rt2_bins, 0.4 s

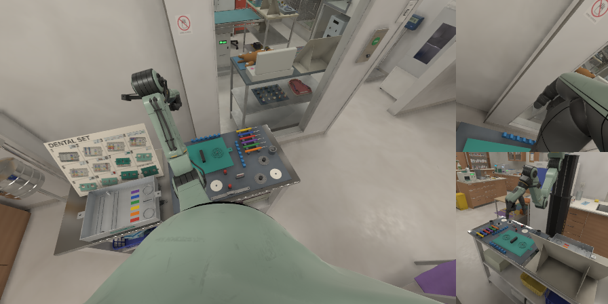R 692 182 1178, -2 0 -100, 99 -12 -2, 73, tips 20 -8 149, 20 117 150, 8 52 90, -13 48 80. Base. Camera 101 -7 1699, 57 -6 -82, -11 -99 0

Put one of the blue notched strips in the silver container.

0 137 84 94 128 133 72 145 128 139 128 128 117 128 128 128 128 128 128 128 128 128 128
